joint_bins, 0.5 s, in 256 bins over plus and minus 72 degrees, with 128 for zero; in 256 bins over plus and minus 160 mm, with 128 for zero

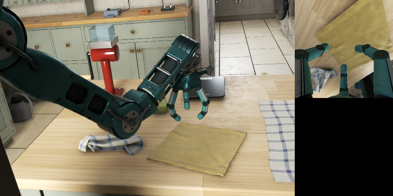R joints 36 37 82 27 -88 141, 539 -269 978, 0 -1 -100, -98 -17 0, 68, tips 0 -49 152, 34 20 153, -34 19 152. Torso joints 731. Camera -380 -378 1466, 88 23 -41, 20 -97 -11

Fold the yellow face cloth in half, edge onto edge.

120 114 140 126 131 131 63 128 144 128 122 125 128 134 125 128 128
